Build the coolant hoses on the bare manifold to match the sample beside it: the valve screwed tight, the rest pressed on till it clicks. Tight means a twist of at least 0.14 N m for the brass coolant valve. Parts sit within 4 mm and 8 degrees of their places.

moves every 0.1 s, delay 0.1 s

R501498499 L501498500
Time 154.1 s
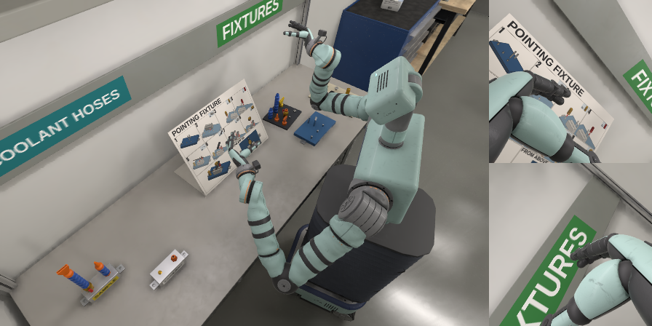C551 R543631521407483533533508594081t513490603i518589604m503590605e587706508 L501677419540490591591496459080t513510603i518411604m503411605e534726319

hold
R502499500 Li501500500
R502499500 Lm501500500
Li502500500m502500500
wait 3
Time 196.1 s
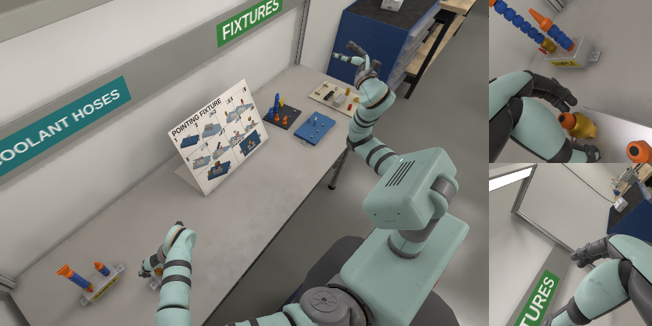C551 R576616455427483566566508575081t513490603i518589604m503590605e607690431 L433728326500600501594500535050t513492604i520429605m505429605e472666262

L502495495495497510500
L501495494495500512500
L500495494495500512500
L499497494496500508500
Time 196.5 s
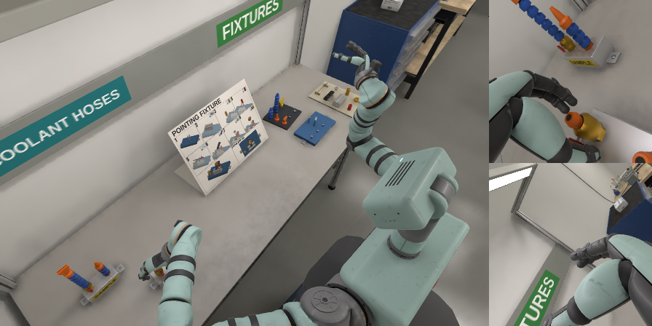C551 R576616455427483566566508575081t513490603i518589604m503590605e607690431 L433727324488599495590514542050t513492604i520429605m505429605e471666264

L498498495
L497499495
L498499495
L499498496
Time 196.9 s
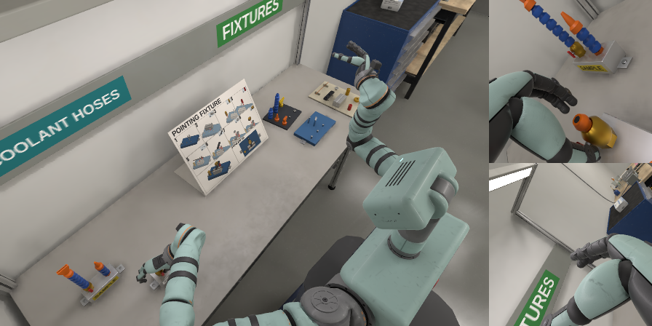C551 R576616455427483566566508575081t513490603i518589604m503590605e607690431 L431726321481598491588521542050t513492604i520429605m505429605e471667264

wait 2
Lt498497500
Lt498496501
L500498498
L498498496
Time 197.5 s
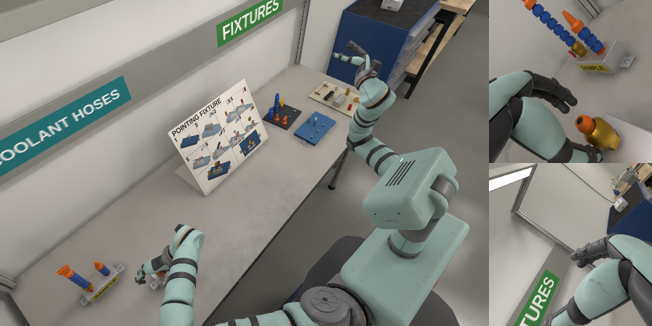C551 R576616456427483566566508575081t513490603i518589604m503590605e607690431 L431726321481598491588521542052t514494604i520429605m505429605e472666263

Lt497495500
Lt497493500
Lt496492500
Lt496491499
L501499499t497498500i500504500m500503500
L505497504t498500500i500506500m500508500
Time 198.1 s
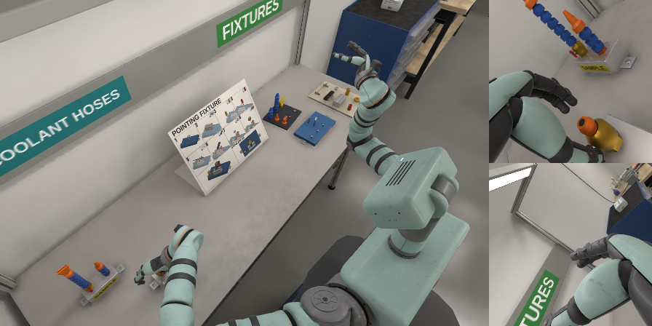C551 R577616456427483566566508575081t513490603i518589604m503590605e607690431 L431726320481598491588521542054t514496605i520429605m505429605e472666263

L509493508t498501500m500505500
L508480507i500505500m500505500
L505466504i500504500m500504500
L507458503t500495500i500501500m500502500
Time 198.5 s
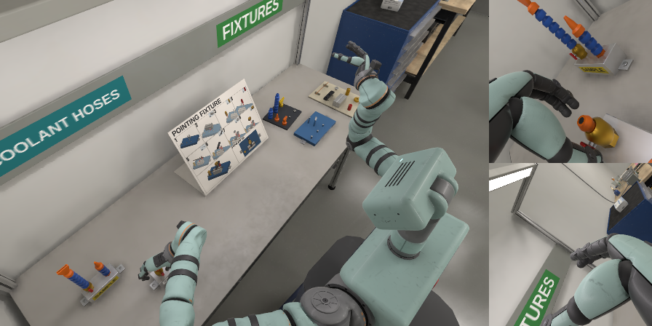C551 R576616455427483566566508575081t513490603i518589604m503590605e607690431 L433722323481598491588521542048t512496605i520435605m505435605e472665264

L511455505t501479498i499507499m500507498
L514455507t500496500i500502500m500501500
L515457508t500496500
L513465507t500497500i501500501m500500501
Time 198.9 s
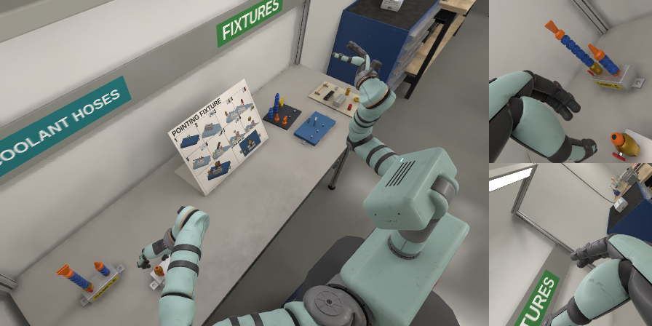C551 R576616455427483566566508574081t513490603i518589604m503590605e607690431 L437704325481598491588521541031t513484604i519441604m505441604e473657264

L510474505t502479496i500508499m500509498e502486508
L506485503t500498500i500499500m500499500e502489506
Lt500503501m500497501
Lm500495501
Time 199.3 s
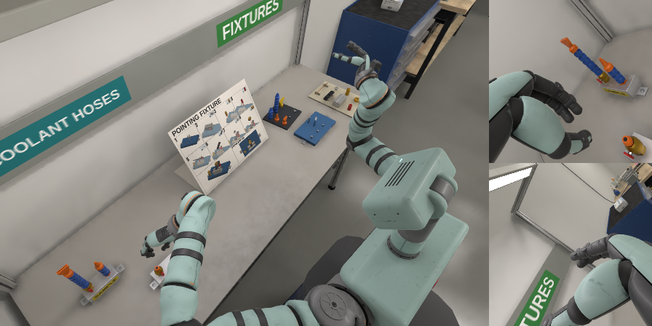C551 R576616455427483566566508574081t513490603i518589604m503590605e607690431 L441692328481598491588521542018t514475603i520444605m505444604e474651266

hold
hold
hold
L501499499
L500499499
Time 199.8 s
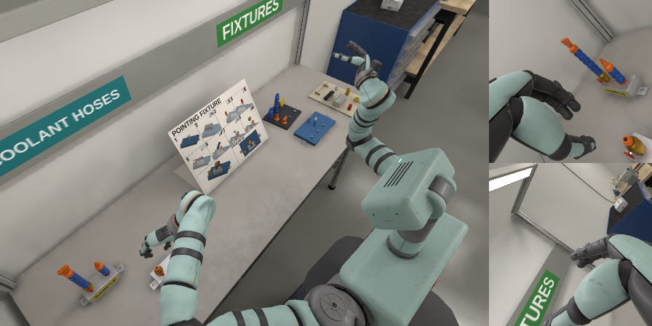C551 R576616455427483566566508575081t513490603i518589604m503590605e607690431 L441692328481598491588521542031t513483605i520439605m505439605e474651266

hold
hold
hold
L506500502501504502500
L511503505502508504500
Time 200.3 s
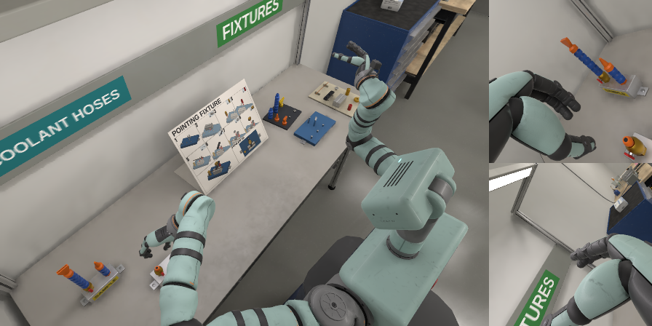C551 R576616455427483566566508575081t513490603i518589604m503590605e607690431 L440693327481598491588521542031t513483605i520439605m505439605e474651266

L515506508502511505500
L517508510502513507500
L519510510502515508500
L520510510503516508500
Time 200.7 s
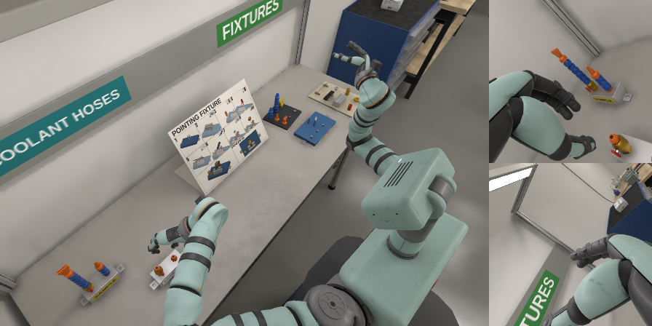C551 R576616455427483566566508575081t513490603i518589604m503590605e607690431 L446696331472596497592528528031t513483605i520439605m505439605e474653264

L519509510503516507500
L519509510503516507500
L519509511503515508500
L519510511503515508500
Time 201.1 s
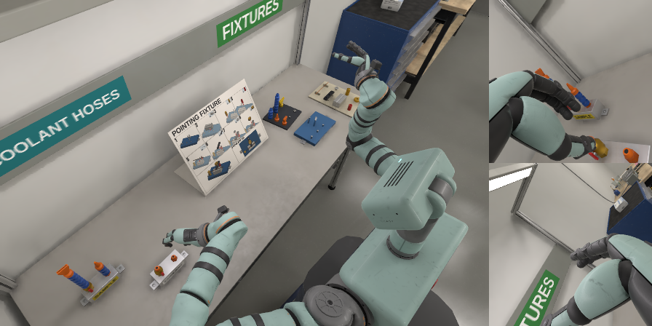C551 R576616455427483566566508575081t513490603i518589604m503590605e607690431 L453700336461592509592538506031t513483605i520439605m505439605e473657262

L519510510502515507500
L518509509502515507500
L515507507503513506500
L512505505502509504500
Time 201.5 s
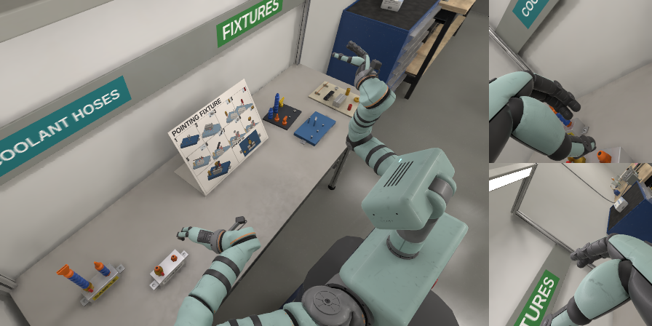C551 R576616456427483566566508575081t513490603i518589604m503590605e607690431 L461705342454586522586549487031t513483605i520439605m505439605e472661262

L507502503501505502500
hold
hold
hold
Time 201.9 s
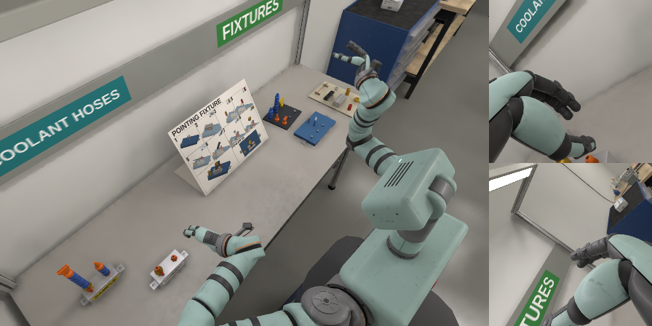C551 R576616455427483566566508575081t513490603i518589604m503590605e607690431 L464707344453584528583553480031t513483605i520439605m505439605e472663262

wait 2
B504496493
B510488480
B516479467
B522471455
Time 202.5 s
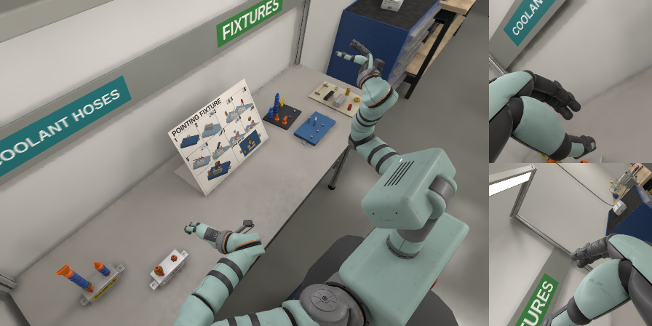C551 R580615457429483568568507573081t513490603i518589604m503590605e611690434 L465707349454584530582553478031t513483605i520439605m505439605e471663269

L504498505 B528464444
B532459436
B533456430
B534454428
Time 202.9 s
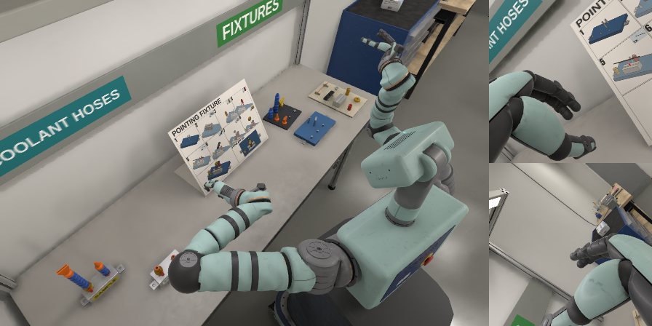C551 R610616480441483579579508560081t513490603i518589604m503590605e635691449 L478707392460584536577552465031t513483605i520439605m505439605e471663310

B534454428
B532457432
B530461438
B526466447
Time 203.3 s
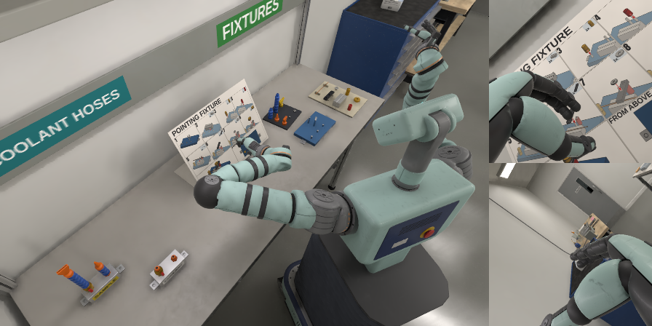C551 R653616498460483590591508542081t513490603i518589604m503590605e671690463 L505707440468584544568553449031t513483605i520439605m505439605e480663361

B521473457
B515482470
B508490484
hold
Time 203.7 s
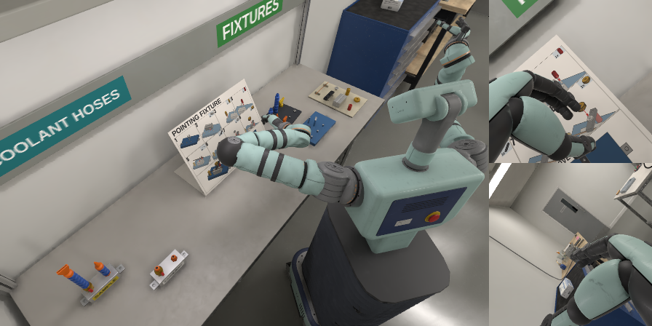C551 R682616505472483595595508529081t513490603i518589604m503590605e694690467 L527706468474584548560553440031t513483605i520439605m505439605e491663392

hold
hold
hold
hold
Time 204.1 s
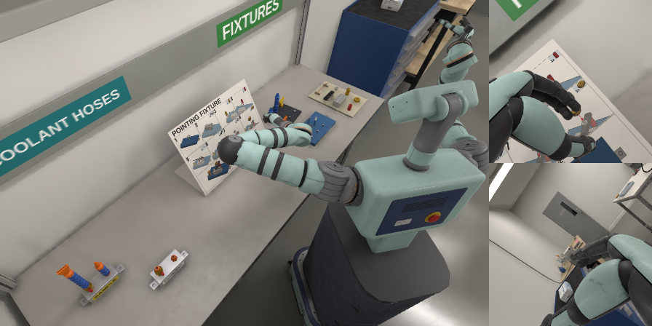C551 R682615503473483595596507528081t513490603i518589604m503590605e696690467 L528706468475584549560553440031t513483605i520439605m505439605e492663394

hold
hold
hold
hold
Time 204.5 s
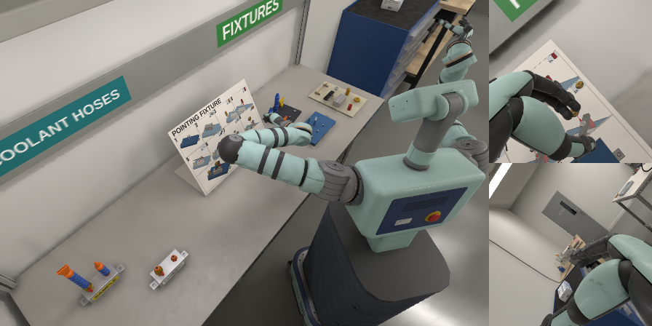C551 R683616504473483595596508528081t513490603i518589604m503590605e696690467 L528707469475584548560553440031t513483605i520439605m505439605e492663394

hold
L501486501499501500500e501500498
L502475504498502500500
L505478513495506500500
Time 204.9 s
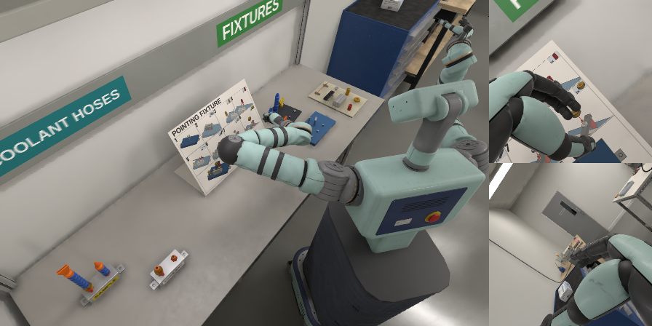C551 R682616504473483595596508528081t513490603i518589604m503590605e696690467 L528704469475584548560552439031t513483605i520439605m505439605e492663393

L507486524491511499500
L509495530489514499500
L509501531489515499500
L509504531489516498500
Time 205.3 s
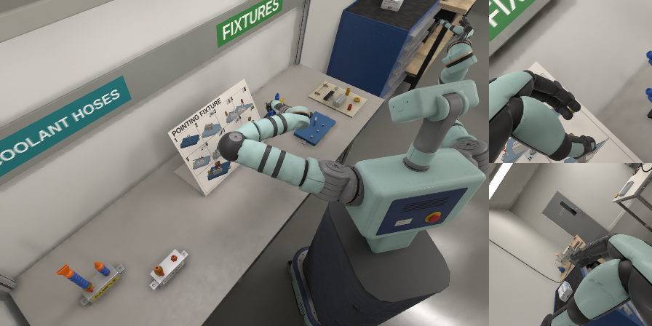C551 R682616504473483595596508528081t513490603i518589604m503590605e696690467 L531699478482590540550543425031t513483605i520439605m505439605e493660395

L509505531490515498500
L509505530490515499500
L510505531489515499500
L510505531489515499500
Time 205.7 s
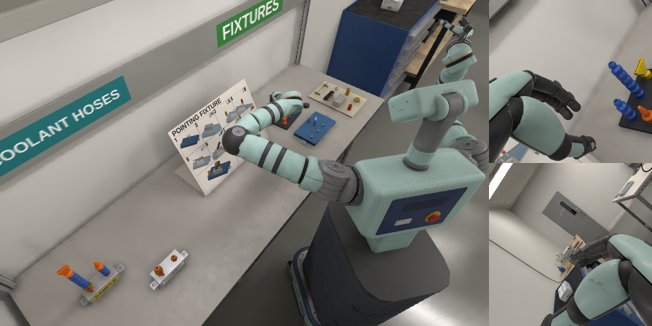C551 R682616504473483595596508528081t513490603i518589604m503590605e696690467 L534702492492596527532528409031t513483605i520439605m505439605e495661403

L509506531489515499500
L509511531489515499500
L509519530490514499500
L508532524492511499500e519516527
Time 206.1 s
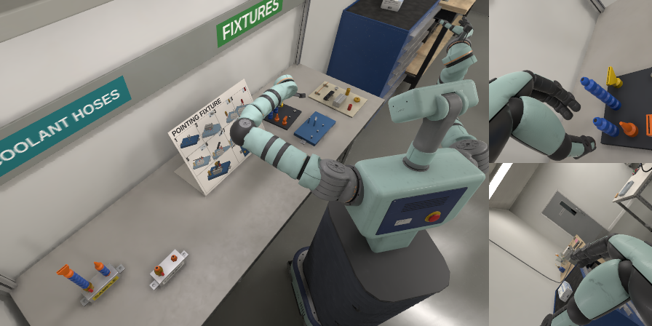C551 R682616504473483595596508528081t513490603i518589604m503590605e696690467 L539706506498600510511510401031t513483605i520439605m505439605e501664415

L506542517494508499500
L503540508497504500500
L501532502
L500518499
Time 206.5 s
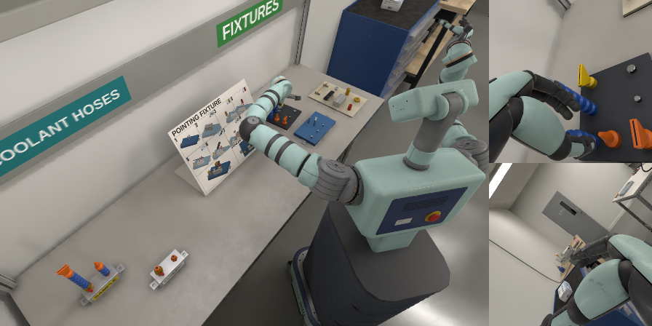C551 R683616504473483595596508528081t513490603i518589604m503590605e696690467 L541722514500600500498500400031t513483605i520439605m505439605e508672423

L500505498500501500500
hold
hold
L500507499
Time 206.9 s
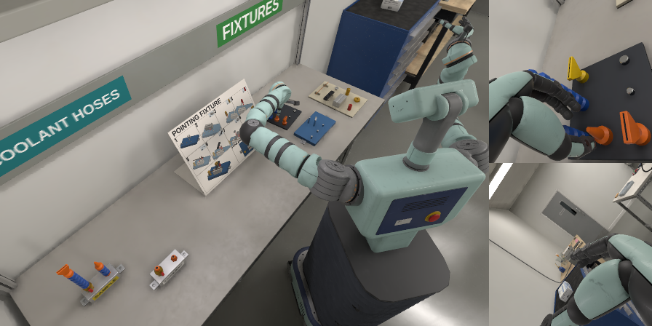C551 R682616504473483595596508528081t513490603i518589604m503590605e696690467 L541727514500600500497500400031t513483605i520439605m505439605e508674424

L500515499
L500519499501499501500
L500520499
L500519498
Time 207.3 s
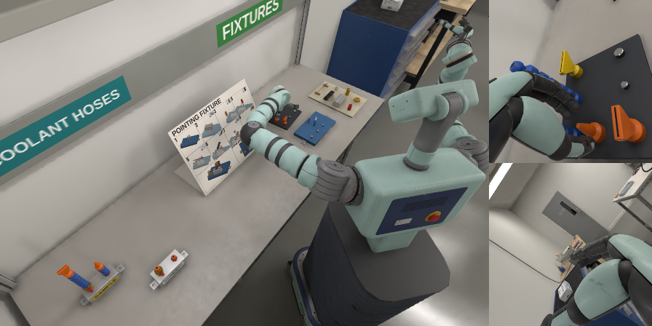C551 R682616504473483595596508528081t513490603i518589604m503590605e696690467 L541733514500600500498500400031t513483605i520439605m505439605e508678424

L500515498
L500508499
hold
L501500499
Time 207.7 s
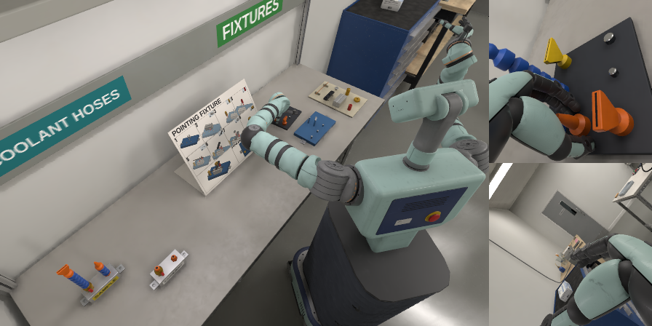C551 R683616504473483595596508528081t513490603i518589604m503590605e696690467 L541739514499600500498500400031t513483605i520439605m505439605e509681424

hold
Lt500496499i500502500m500502500
Lt500493499i500504500m500505500
L501501499t500494500
Li500504500m500505500
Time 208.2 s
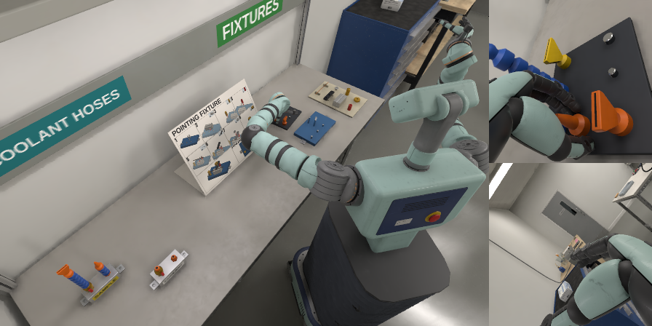C551 R683616504473483595596508528081t513490603i518589604m503590605e696690467 L541740514499600500498500400029t513482605i520441605m505441605e509681424

Lt500494500i500504500m500505500
Lt501493499i500504500m500505500
Lt501492499i500504500m500505500
Li500504500m500505500
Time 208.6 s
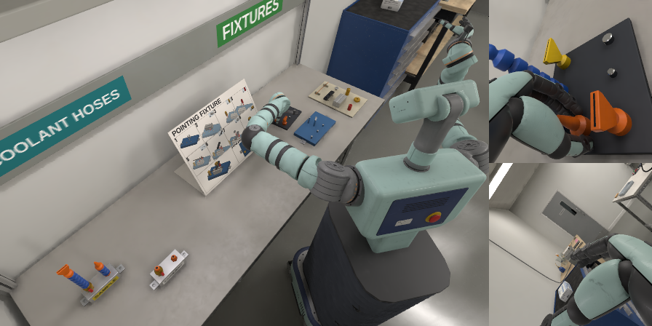C551 R683616504473483595596508528081t513490603i518589604m503590605e696690467 L541739513499600500498500400022t512481605i520446605m505447605e509681424

Li500504500m500505500
Lt501492499i500504500m500505500
Lt501496499i500504500m500501500
Lt501493499i500501500m500502499
Lt501486497i499502499m500504498
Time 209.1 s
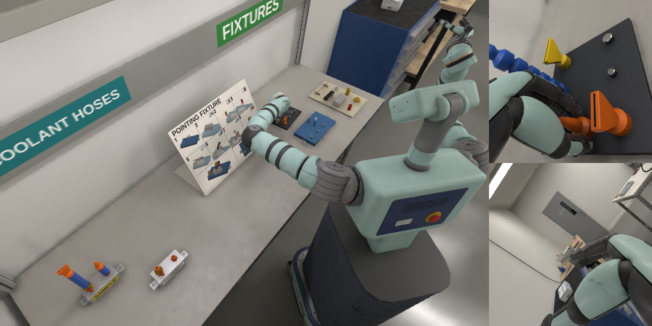C551 R683616504473483595596508528081t513490603i518589604m503590605e696690467 L541739514499600500498500400017t512481605i520451605m506453606e509681424

Lt502479495i499505498m499507497
Lt502477494i499506498m499507497
Li499507498m499507497
Li499507497m500508496
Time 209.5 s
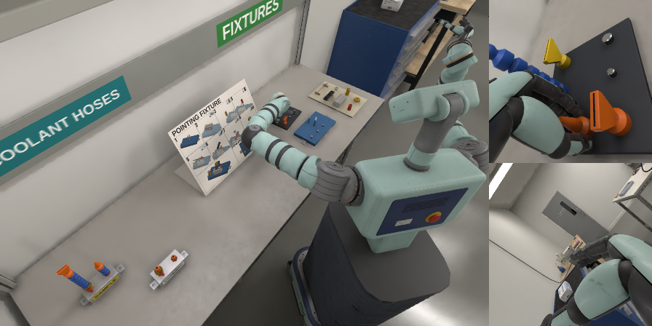C551 R683615504473483595596508528081t513490603i518589604m503590605e696690467 L541739513499600500498500400014t512480605i520451605m505454605e509681424

L500499500
L500490500
L500477500
L500464499500499500500t502485496i499505498m499506497
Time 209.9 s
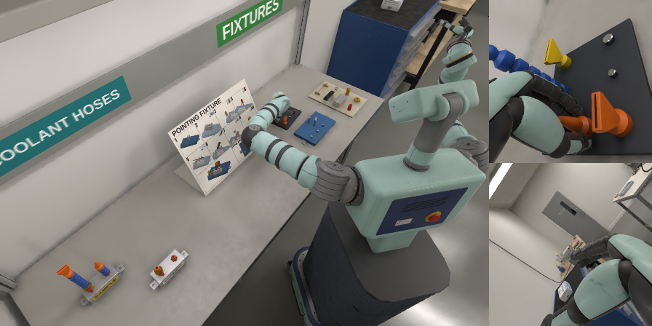C551 R682616504473483595596508528081t513490603i518589604m503590605e696690467 L541738514499600500498500400014t512479605i520451605m506453605e509681424

L499457498500497500500
L497457500500493500500
L493461503500489500500i498506498m499507497e504478504
L491474505500485500500
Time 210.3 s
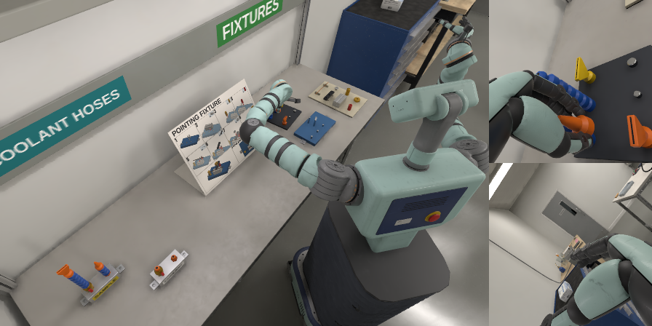C551 R683615504473483595596508528081t513490603i518589604m503590605e696690467 L540722514499600500504500400014t512478605i521450605m506453606e508672424

L490487505500483500500
L490495505500483500500
L490501505500484501500
L494510503500489501500
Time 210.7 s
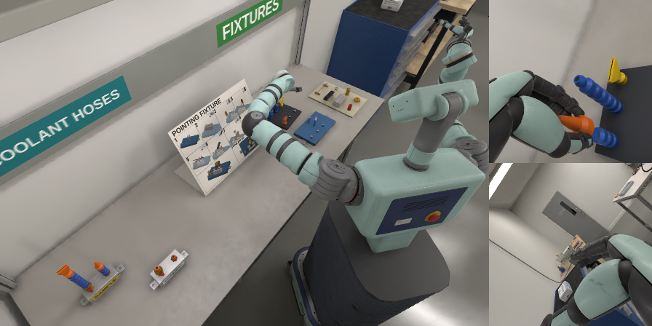C551 R683616504473483595596508528081t513490603i518589604m503590605e696690467 L536715517500600500528500404014t512478605i520450605m505453606e510667426

L497517501500494501500
L499512499
L499503499
hold
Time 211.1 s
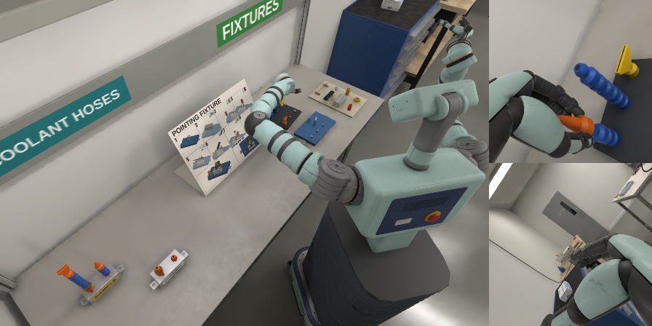C551 R683616504473483595596508528081t513490603i518589604m503590605e696690467 L534720518499600500539500408014t512478605i520450605m505453606e512669428

hold
L499504500500500501500
L497509502500500502500
L497509502
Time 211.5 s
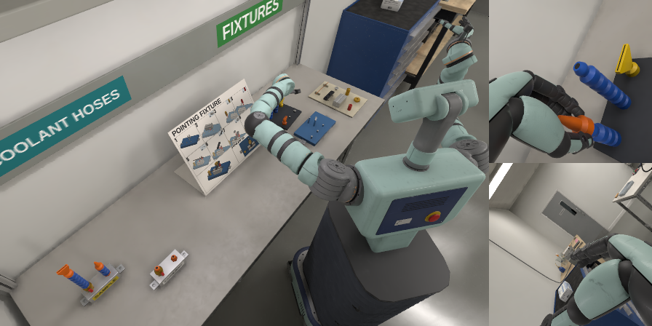C551 R683616504473483595596508528081t513490603i518589604m503590605e696690467 L533721518498600500539500408014t512478605i520450605m505453606e512670428

L499507500
L500506498
L501505498
L501503499t501485496i499507498m499508496
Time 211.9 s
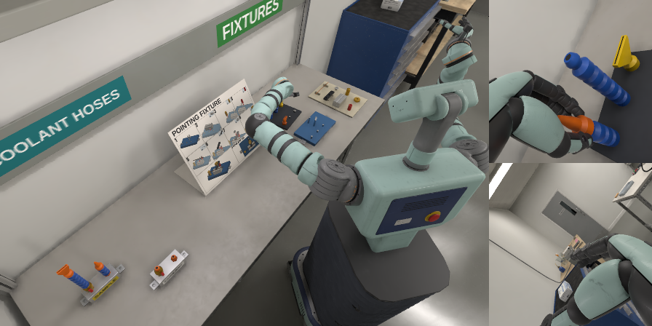C551 R683616504473483595596508528081t513490603i518589604m503590605e696690467 L532725519497600500539501408014t512478605i520450605m505453606e513672429

L500502499t501484496i499508498m499509496
Lt501482495
L500502499t502481495i499509497m500509496
Lt501486497i499507498m500507497
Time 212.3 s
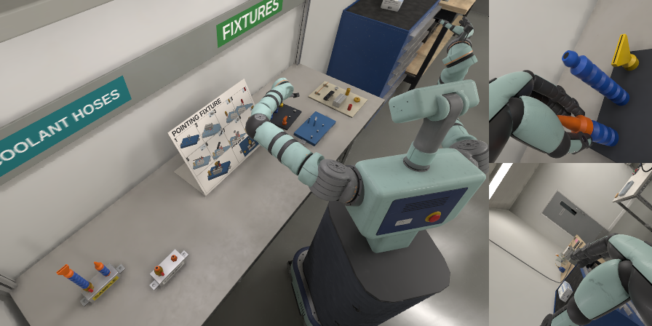C551 R683616504473483595596508528081t513490603i518589604m503590605e696690467 L532726519497600500539501408014t512478605i520450605m505453605e513673429

Lt501495499i499502499m500502499
L501500499t500501500i500499500m499500500
Lt500501500i500498500m499499500
Lt500501500i500498500m500498500
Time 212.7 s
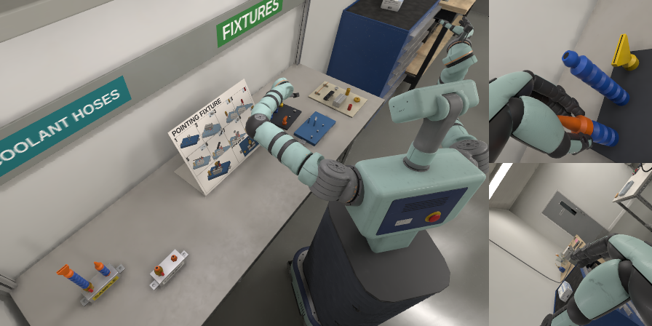C551 R683616504473483595596508528081t513490603i518589604m503590605e696690467 L532726519497600500539501408016t512479605i520449605m505452606e513673429

Lt500502500i500497500m500497500
L500498498t500505500i500494500m500492500
Lt501503500i500494500m500491500
L501497498t501500500
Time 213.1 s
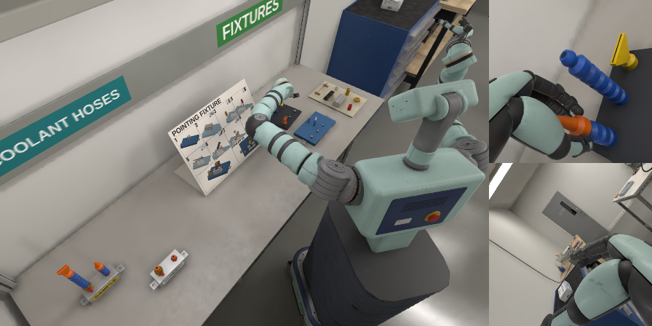C551 R683616504473483595596508528081t513490603i518589604m503590605e696690467 L532726519497600500539501408022t511482605i520446605m505448606e513673429

L502489499500500498500t501497500
L503482499501499497500
L503486498501494498500
L502493498500490500500
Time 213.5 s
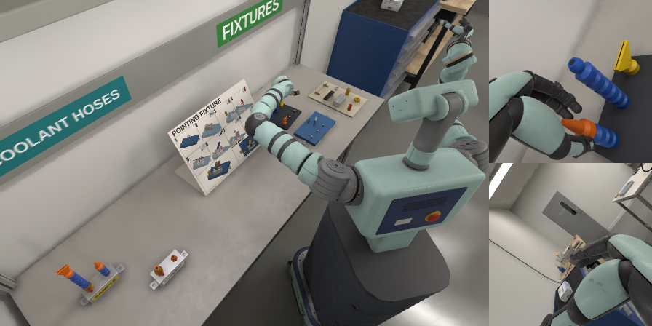C551 R683616504473483595596508528081t513490603i518589604m503590605e696690467 L533723519499600500539501408027t512481605i520441605m505441606e512671428

L502494499502493506500
L502492499503498511500
L502493499502500509500m501500500
hold
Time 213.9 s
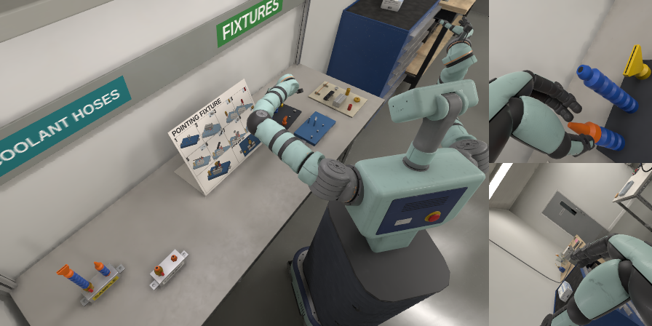C551 R683616504473483595596508528081t513490603i518589604m503590605e696690467 L534720519492600502547506412026t513481605i520441605m505441606e514669430

hold
hold
Lt501490500i498510500m498511500
hold
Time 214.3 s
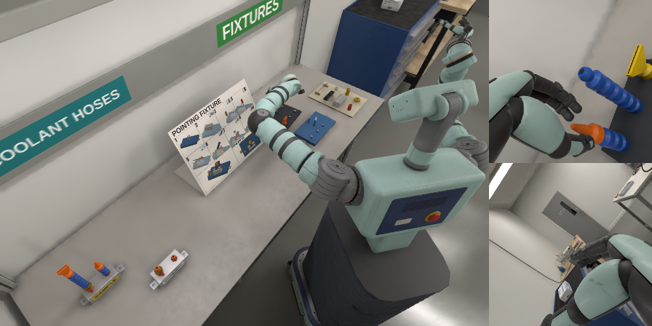C551 R683616504473483595596508528081t513490603i518589604m503590605e696690467 L534719519488599503547508412025t513480605i520442605m506442606e515669430

Li498509499
hold
Li500502500
hold
hold
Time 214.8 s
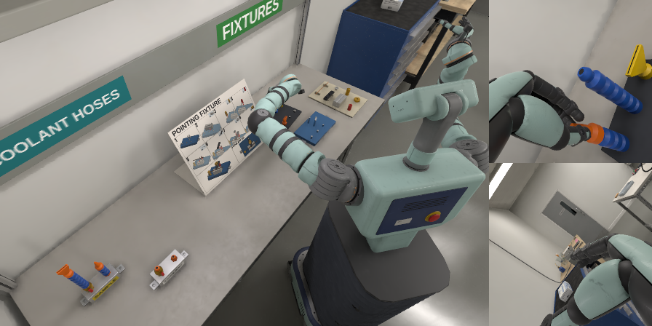C551 R683616504473483595596508528081t513490603i518589604m503590605e696690467 L534719519488599503547508412006t514471605i518452605m504452606e515669430

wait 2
L500502498
L500506498
L500507499t500499499
L500507499m499500499
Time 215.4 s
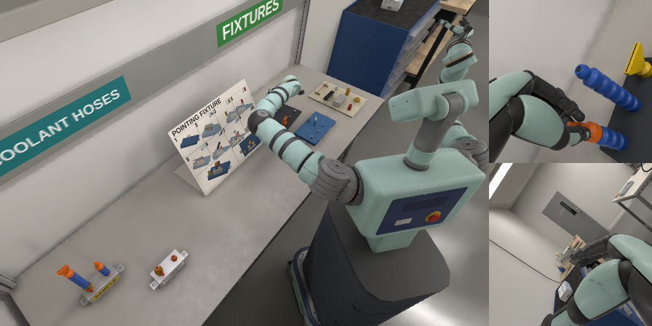C551 R683616504473483595596508528081t513490603i518589604m503590605e696690467 L534721519488599503547508412006t514471605i518453605m504452606e515670430

L500508499t500497498m499501498
L500508499t499496498i499500500m500502498
L500509499t499495498m500503499
L499511499t500495499m501505499e503503503
